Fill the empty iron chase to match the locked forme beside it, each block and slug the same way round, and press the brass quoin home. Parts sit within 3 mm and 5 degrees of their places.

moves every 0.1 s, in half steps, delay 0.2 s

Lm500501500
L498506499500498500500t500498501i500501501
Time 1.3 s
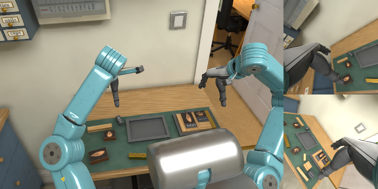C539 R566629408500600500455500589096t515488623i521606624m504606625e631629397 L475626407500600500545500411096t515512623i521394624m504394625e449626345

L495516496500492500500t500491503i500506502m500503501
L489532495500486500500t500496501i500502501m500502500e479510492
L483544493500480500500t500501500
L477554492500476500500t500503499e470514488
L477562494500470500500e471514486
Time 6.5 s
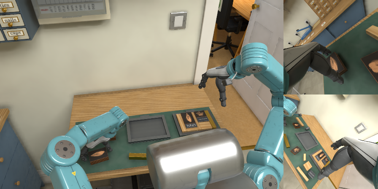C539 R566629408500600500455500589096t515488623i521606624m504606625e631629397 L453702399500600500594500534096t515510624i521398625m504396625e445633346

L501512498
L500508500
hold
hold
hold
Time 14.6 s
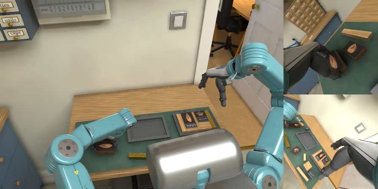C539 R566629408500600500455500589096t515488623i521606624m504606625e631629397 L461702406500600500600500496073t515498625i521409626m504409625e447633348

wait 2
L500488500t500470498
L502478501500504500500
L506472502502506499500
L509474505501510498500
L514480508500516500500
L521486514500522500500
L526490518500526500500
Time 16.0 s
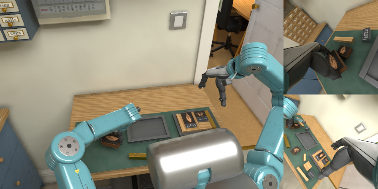C539 R566629408500600500455500589096t515488623i521606624m504606625e631628397 L468694411500600500595500470073t515498625i521409626m504409625e449629347

L525498521500526500500
L523498521502526501500
L523500521502526501500
L523500521501524498500
L523498523501524498500
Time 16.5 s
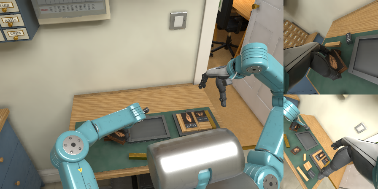C539 R566629408500600500455500589096t515488623i521606624m504606625e631628397 L475694418499600500585501448073t515498625i521409626m504409625e451631349

L523498523500526500500
L521500522500526500500e505502504
L521502522500526500500
L521502522502526501500
L523502523502526501500
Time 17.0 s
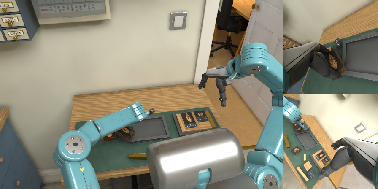C539 R566629408500600500455500589096t515488623i521606624m504606625e631628397 L482694424500600500571500429073t515498625i521409626m504409625e453632350

L521500522500526500500
L521500522500526500500
L523502523501524498500
L523502523501524498500
L523500523500526500500
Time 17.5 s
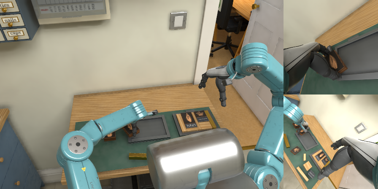C539 R566629408500600500455500589096t515488623i521606624m504606625e631628397 L487695430499600500552500414073t515498625i521409626m504409625e454635352

L523500523502526501500
L524504525502526501500
L524508525500524500500e514512510
L525510521500522500500
L521510520502520501500
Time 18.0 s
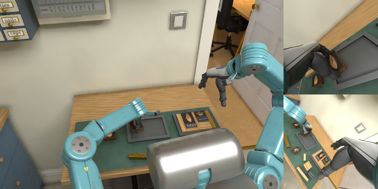C539 R566629408500600500455500589096t515488623i521606624m504606625e631628397 L493695436500600501530501405073t515498625i521409626m504409625e456639355

L517508515500516500500
L510506509500510500500
L505504505
L502502501502502499500
hold
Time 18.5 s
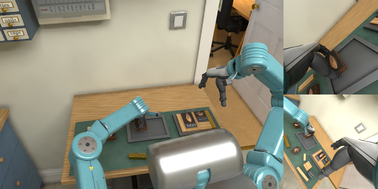C539 R566629408500600500455500589096t515488623i521606624m504606625e631629397 L498698441499600500515500401073t515498625i521409626m504409625e459642357

L500498500500500500500
hold
hold
hold
L500500500
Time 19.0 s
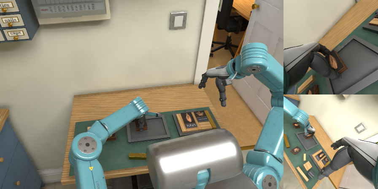C539 R566629408500600500455500589096t515488623i521606624m504606625e631629397 L499698441500600501514501401073t515498625i521409626m504409625e459642357

L500504500
L500508500
L499510502
L499510502
L499510502498500499500
L500508500
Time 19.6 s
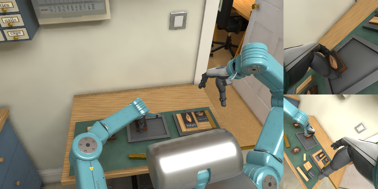C539 R566629408500600500455500589096t515488623i521606624m504606625e631629397 L499700441500600501514501401073t515498625i521409626m504409625e459643358

L500504500
L500502500
hold
hold
hold
hold
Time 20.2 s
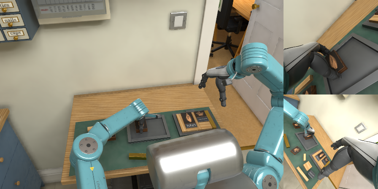C539 R566629408500600500455500589096t515488623i521606624m504606625e631629397 L499701441500600500514500401073t515498625i521409626m504409625e459644358

hold
L502498501
L501498502
Le499514504
L499500502
hold
L499500502
hold
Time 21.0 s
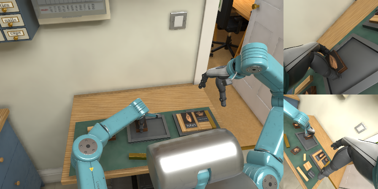C539 R566629408500600500455500589096t515488623i521606624m504606625e631629397 L499701442500600500514500401073t515498625i521409626m504409625e459646358

L499498502
L499498504501500502500e501508502
hold
L501500502e499514502
hold
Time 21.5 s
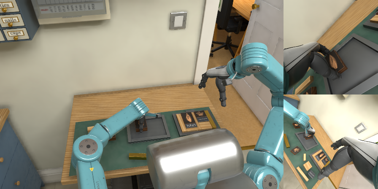C539 R566629408500600500455500589096t515488623i521606624m504606625e631629397 L499701442499600500514501401073t514498625i521409626m504409625e459647359

L499500504e499514502
Lt502470498
L500500500e500496500
hold
hold
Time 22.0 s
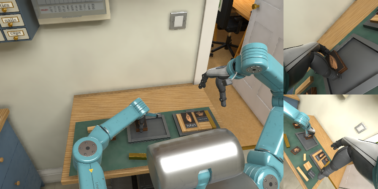C539 R566629408500600500455500589096t515488623i521606624m504606625e631628397 L499701443499600501514501401073t514498625i521410626m504410625e459650359

hold
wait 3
L500500500
L500502500
hold
L500504500
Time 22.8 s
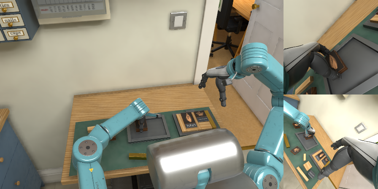C539 R566629408500600500455500589096t515488623i521606624m504606625e631629397 L499701443499600501514501401073t514498625i521410626m504410625e459649359

hold
L500500500
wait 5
Lt502473499i500517500m500509500
Lt501488501i500508501m500504500
Lt500501500i500499500m500499500
hold
Lt500501500i500498500m500498500
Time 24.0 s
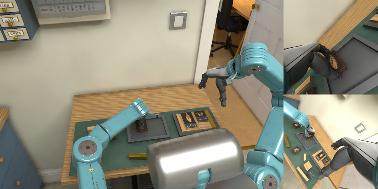C539 R566629408500600500455500589096t515488623i521606624m504606625e631629397 L499702442499600501514501401075t515499625i521409626m504409625e459649359

Lt500501500i500498500m500498500
Lt500503500i500496500m500496500
Lt500505500i500494500m500492500
hold
Lt500501500
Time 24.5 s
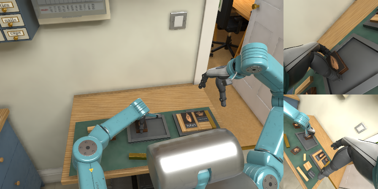C539 R566629408500600500455500589096t515488623i521606624m504606625e631629397 L499702443499600501514501401083t515503625i521405626m504405625e459649359

Lm500499500
hold
Lm500501500
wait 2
Rt500503501i500497501m500496500 L500488500
Rt500509501i500491501m500491500 L500474500
Rt500511501i500489501m500488500 L498460499
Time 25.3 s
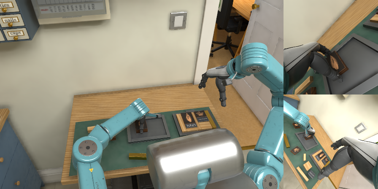C539 R566629408500600500455500589096t515488623i521606624m504606625e631629397 L499702443499600501514501401089t515505625i521401626m504401625e459649359

Rt500509500i500492500m500495500 L499452498
Rt500508501i500496501m500498500 L492448492
Rt500501500i500499500m500498500 L482450481
Rt500505500i500497500m500498500 L468452466
Rt500515500i500491500m500495500 L456454455e447466465
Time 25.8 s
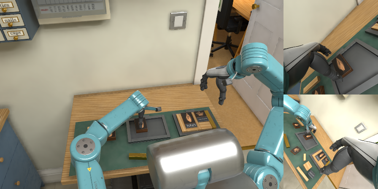C539 R566629408500600500455500589078t515502625i521593626m504596625e631629397 L498690441499600501514501401089t515505625i521401626m504401625e458645358

Rt500500499i500499500m500497500 L450460447
Rt500495500 L449468445498500499500
L448478447
L452486450498502499500
R492504506 L453490452498504499500e450494455
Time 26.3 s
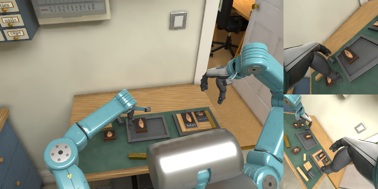C539 R566629408500600500455500589072t515504625i521590626m504592625e631629397 L486680429499600501514501401089t515505625i521401626m504401625e444638348

R482510512 L452490454
R471518517 L452492454498502499500
R461524523e488498507 L450494453498502499500
R453528529 L450492453500504500500
R448530530e478496511 L451492451
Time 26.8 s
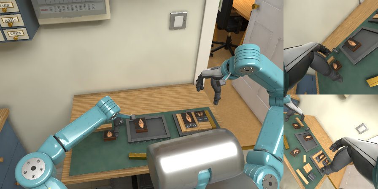C539 R562631411500600500455500589074t515502625i521591626m504592625e629629399 L473677416499600501512501401089t515505625i521401626m504401625e431637336

R444534530 L450494453498504499500
R444534530 L449494453e468502444
R444534530 L447494452498502499500
R445532528 L447496452500502500500
R445534528 L447498452498504499500
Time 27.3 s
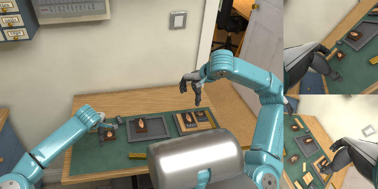C539 R548640419500600500455500589074t515502625i521591626m504592625e623628402 L459675403500600501509501400089t515505625i521401626m504401625e420639321

R442534530 L445496450
R443534528 L445496450500502500500
R445534527 L443498449500502500500
R445536528e461504512 L441498451498504499500
R445536528 L442498453e490514439
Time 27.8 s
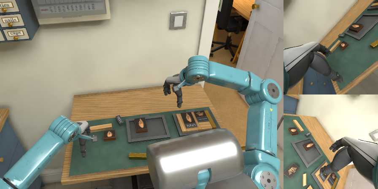C539 R533649427501600500455500589074t515502625i521591626m504592625e612630408 L445674390500600501506501400089t515505625i521401626m504401625e413643305

R445534527 L446500456500502500500
R445534527 L453500460500502500500
R443536526 L465500468
R444536524 L475500479
R442534524 L488500491
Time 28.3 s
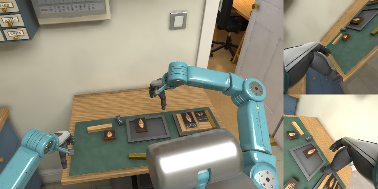C539 R518658434500600500455500589074t515502625i521591626m504592625e601632411 L431674378500600501504501400089t515505625i521401626m504401625e410648289

R439534525 L497500497
R437536526 L500500500
R437536526
R437534524 L500500500500502500500
R437532524
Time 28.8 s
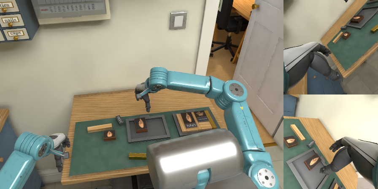C539 R502668441501600500455501589074t515502625i521591626m504592625e586636413 L429674376500600500504500400089t515505625i521401626m504401625e409649286

R438534523502502501500
R440538521
R445538520
R447540519
R450542515
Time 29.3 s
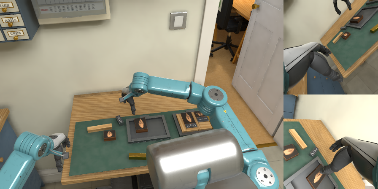C539 R485677447501600500456500590074t515502625i521591626m504592625e569641412 L429674376500600500503500400089t515505625i521401626m504401625e409649286

R457546515
R465548513
R475544510
R482536505
R489526503
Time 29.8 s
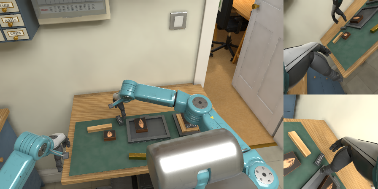C539 R474689451501600500456500590074t515502625i521591626m504592625e556648408 L429674376500600500503500400089t515505625i521401626m504401625e409649286

R495514503
hold
hold
R500500500500502500500
hold
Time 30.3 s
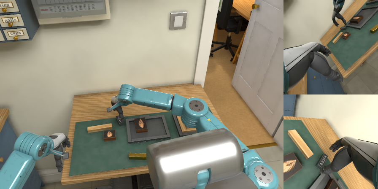C539 R472694452500600500456500590074t515502625i521591626m504592625e553652407 L429674376500600500503500400089t515505625i521401626m504401625e409649286

hold
R500500500
R500506500
R500510500
R500512500
R500512500
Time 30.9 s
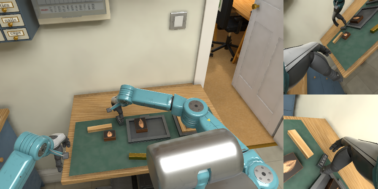C539 R472694452500600500457500590074t515502625i521591626m504592625e553652407 L429674376500600500503500400089t515505625i521401626m504401625e409649286

R498512499
R498512499
R500512500
R500512500e504498501
R500512500
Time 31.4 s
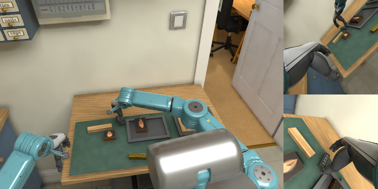C539 R472698452500600500457500590074t515502625i521591626m504592625e553653407 L429674376500600500503500400089t515505625i521401626m504401625e409649286

R500510500
R501510498499500502500 L500498500
R501512498
R500512500
R500512500
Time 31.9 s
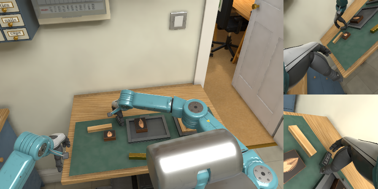C539 R472701451500600500457500590074t515502625i521591626m504592625e553654408 L429674376500600500503500400089t515505625i521401626m504401625e409650286

R500512500
R500512500
R499512502
hold
R500502500
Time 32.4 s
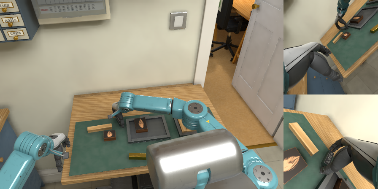C539 R472704451500600500457500590074t515502625i521591626m504592625e554656409 L429674376500600500503500400089t515505625i521401626m504401625e409650286

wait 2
Rt500501500i500499500m500497500
Rt500503500i500497500m500495500
Rm500495500
Rt500503500i500497500m500495500
Rt500503500i500497500m500495500
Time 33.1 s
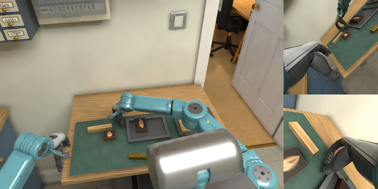C539 R472704452500600500457500590072t515503625i521590626m504589625e554656409 L429674376500600500503500400089t515505625i521401626m504401625e409650286

Rm500495500
Rt500503500i500497500m500495500
Rt500503500i500497500m500495500
Rt500503500i500497500m500495500
Rt500503500i500496500m500501500
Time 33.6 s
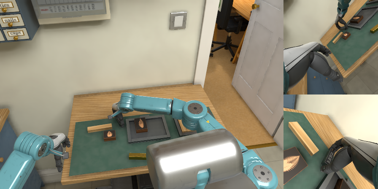C539 R472704452500600500457500590062t515507625i521586626m504581625e554656409 L429674376500600500503500400089t515505625i521401626m504401625e409650286

Rt500503500m500502500
Rt500504500i500496500m500502500
Ri500495500
Rt500499500i500494500
Rt500501500i500499500m500499500
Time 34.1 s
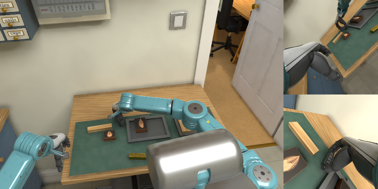C539 R472704451500600500457500590055t515511625i521580626m504581626e554656409 L429674376500600500503500400089t515505625i521401626m504401625e409650286

Rt501514499i500492499m500495499
Rt502526496i500486497m500491498
Rt502532493i499481495m500490497
R500496500m500491498
R500492500t502532493i499478495m500489498
R500486500
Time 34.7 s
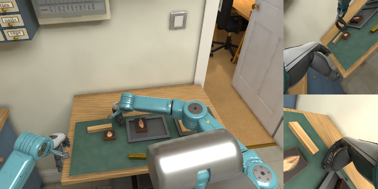C539 R472704451500600500457500590050t515513625i521578625m504578625e554656409 L429674376500600500503500400089t515505625i521401626m504401625e409650286

R500484500
R500488500
R500490500
hold
hold
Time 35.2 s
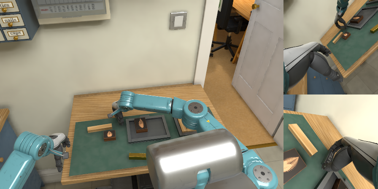C539 R472702452500600500457500590049t515513625i521578625m504578625e554655408 L429674376500600500503500400089t515505625i521401626m504401625e409650286

hold
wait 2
R498490499
R498480499
R500470500
R500468500500498500500
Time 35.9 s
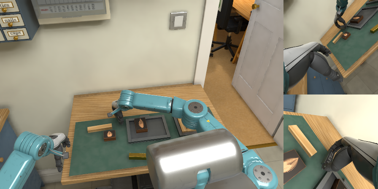C539 R472700452500600500457500590049t515513625i521578625m504578625e554655408 L429674376500600500503500400089t515505625i521401626m504401625e409650286

R502474499500488500500
R505486495500478500500
R510492492500474500500
R516494488498474499500
R519494484498474499500
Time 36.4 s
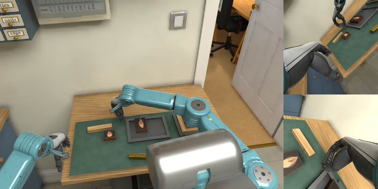C539 R472695451500600500447500585049t515513625i521578625m504578625e555652409 L429674376500600500503500400089t515505625i521401626m504401625e409650286

R524494482500474500500e543496516
R526494480500474500500
R527494478500474500500
R529500479498474499500
R529498479498474499500
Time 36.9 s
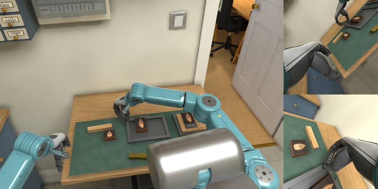C539 R478693446500600500428500570049t515513625i521578625m504578625e566652413 L429674376500600500503500400089t515505625i521401626m504401625e410649286

R529496479500474500500
R527496478500474500500
R526500480498474499500
R524500482498474499500
R524498480500474500500e529500506
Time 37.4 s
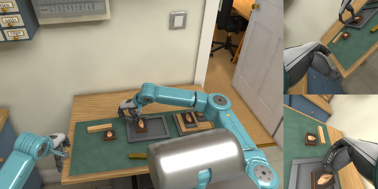C539 R485693440500600500414500551049t515513625i521578625m504578625e577654417 L429674376500600500503500400089t515505625i521401626m504401625e409649286

R527498478500474500500
R529498479500474500500
R529498479501474498500
R527500476499474498500
R527502476498474499500
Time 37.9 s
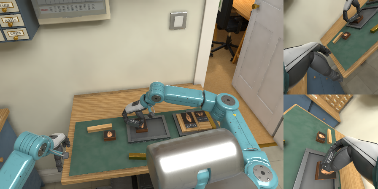C539 R492693435500600500404500528049t515513625i521578625m504578625e586656418 L429674376500600500503500400089t515505625i521401626m504401625e409649286

R526502480498474499500
R526500482500474500500
R521500483500474500500
R519502484500474500500
R513502489498474499500
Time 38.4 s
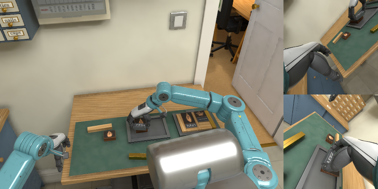C539 R499694429500600500400500505049t515513625i521577625m504578625e593658418 L429674376500600500503500400089t515505625i521401626m504401625e409649286

R510506492498476499500
R505514497500484500500
R502522499500492500500e500506500
R500526500
R500522500t501532492
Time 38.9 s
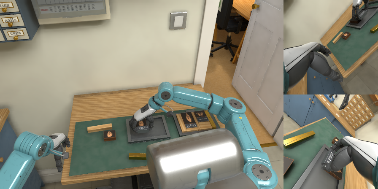C539 R502696427500600500401500485049t515513625i521577625m504578625e594662419 L429674376500600500503500400089t515505625i521401626m504401625e409649286

R500512500
R500502500
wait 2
R500500500
R498502501
R495502503500498500500
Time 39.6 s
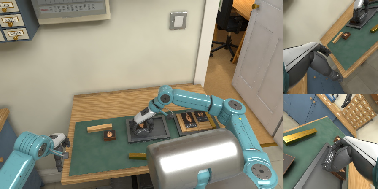C539 R502700427500600500401500485049t514513624i521578625m504578625e594663418 L429674376500600500503500400089t515505625i521401626m504401625e409649286

R495504503
R498504501500498500500
R498504501
R498502501500498500500
R500504500
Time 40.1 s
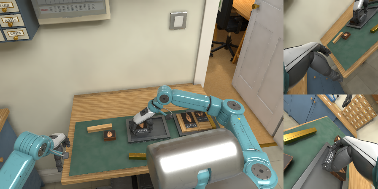C539 R501701428500600500401500483049t514513624i521578625m504578625e593664419 L429674376500600500503500400089t515505625i521401626m504401625e409649286

R500504500
hold
R500502500
R500504500t503531493i500479496m501488497
R500506500
